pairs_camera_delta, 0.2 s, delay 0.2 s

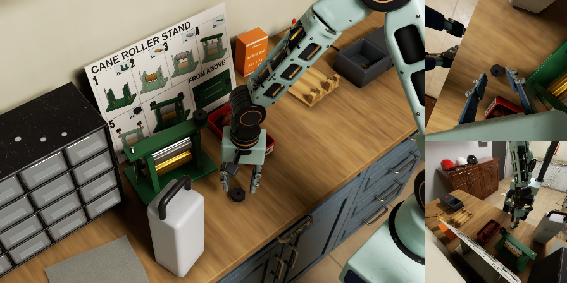R 67 105 1194, -1 63 77, -100 -7 4, 52. Base. Camera 1876, 1 -63 -77

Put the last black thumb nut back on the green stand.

position x=+0 y=+7 z=+9 rotation rx=+0.1 ry=+0.1 rz=+0.2
